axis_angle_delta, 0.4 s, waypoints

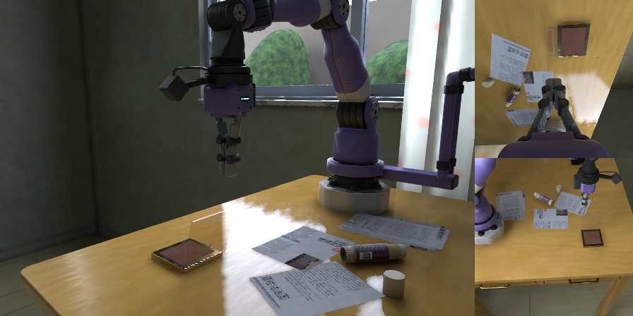R 380 -16 145, -1 -1 -100, 1 -100 1, 0. Camera 741 343 253, -71 -68 -18, -69 73 -1

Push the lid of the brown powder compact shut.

position: 4.0 3.9 -2.7; rotation: 0.58 -0.81 0.07 0.7; gripper: 0.0
